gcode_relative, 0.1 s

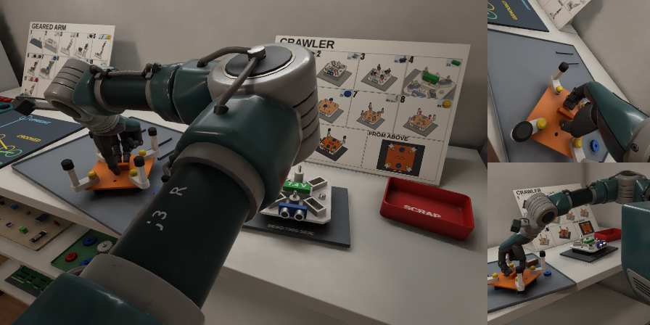R 372 335 48, 0 1 -100, 68 73 0, 27, tips 15 26 124, 23 67 126, 6 68 125, -10 40 66, -21 39 60. Camera 171 -230 377, 62 59 -53, 68 -73 -1

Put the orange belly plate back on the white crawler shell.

G91 G1 X0.0 Y0.0 Z0.0 A0.0 B0.0 C0.0 S17.1
M100 (thumb) 0.0 2.4 0.0
M100 (index) 0.0 -3.0 0.0
M100 (middle) 0.0 -2.5 0.0
